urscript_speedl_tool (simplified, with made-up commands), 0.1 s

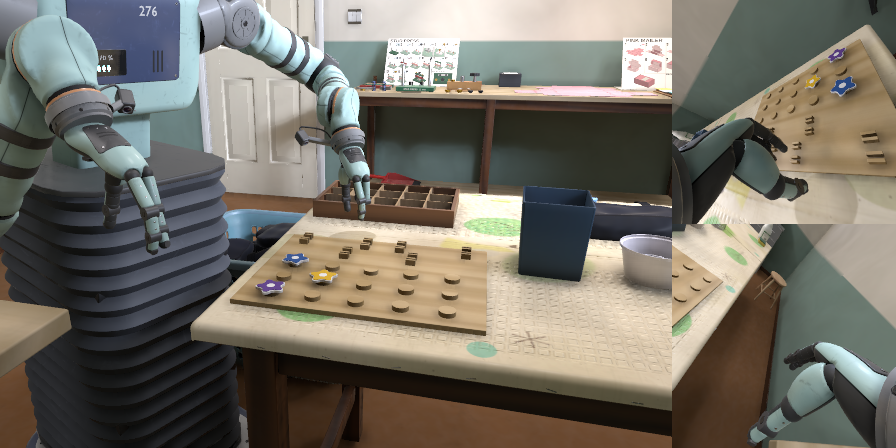R -218 193 545, 0 100 0, 77 0 -64, 81, tips 13 -10 103, 18 89 104, 3 89 105. L 33 299 949, 0 100 0, -42 0 91, 28, tips 12 -12 105, 13 -67 106, 6 -37 62. Base. Camera 364, 0 32 95, 100 0 0

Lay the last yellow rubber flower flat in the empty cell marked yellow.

right: speedl(in_tool([0.000, 0.000, 0.000, 0.00, 0.00, 0.00]), a=5)
right: rq_move(0)
right: set_thumb([0.000, 0.000, 0.000])
right: set_index([0.000, 0.000, 0.000])
right: set_middle([0.000, 0.000, 0.000])
left: speedl(in_tool([0.094, -0.172, 0.003, 0.03, -0.08, 0.26]), a=5)
left: rq_move(167)
left: set_thumb([0.000, 0.000, 0.000])
left: set_index([0.000, 0.000, 0.000])
left: set_middle([0.000, 0.000, 0.000])
set_base([0.000, 0.000, 0.00])
